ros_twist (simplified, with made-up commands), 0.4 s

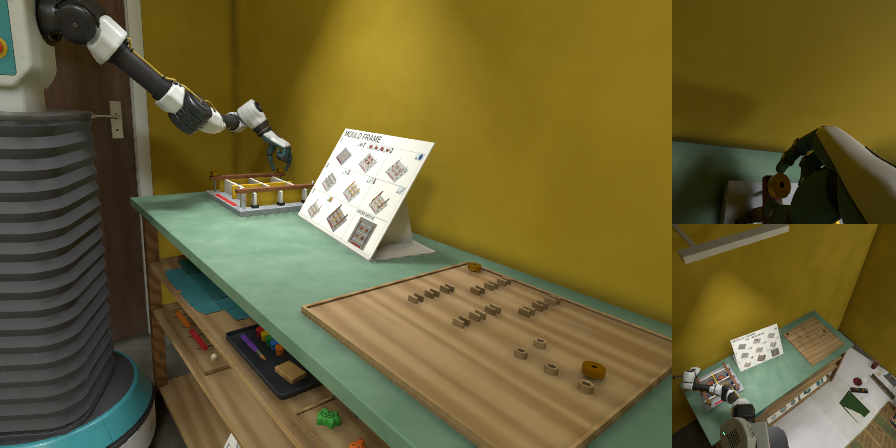R 387 -691 876, 0 0 -100, -5 -100 0, 20, tips 15 22 124, 20 69 125, 7 45 64, -10 43 57, -22 41 51. Base. Camera -1259 -631 1126, 95 -16 -27, -15 -99 5

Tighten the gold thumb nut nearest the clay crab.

twist: {linear: {x: -0.001, y: 0.000, z: 0.000}, angular: {x: -0.02, y: -0.01, z: 1.71}}
gripper: {position: 0.021}
thumb: {thumb_x: -0.003, thumb_y: 0.000, thumb_z: 0.000}
index: {index_x: -0.008, index_y: 0.004, index_z: 0.000}
middle: {middle_x: 0.000, middle_y: -0.001, middle_z: 0.017}
ring: {ring_x: 0.000, ring_y: -0.005, ring_z: 0.017}
little: {little_x: 0.002, little_y: -0.004, little_z: 0.014}
cmd_vel: {linear: {x: 0.000, y: 0.000}, angular: {z: 0.000}}
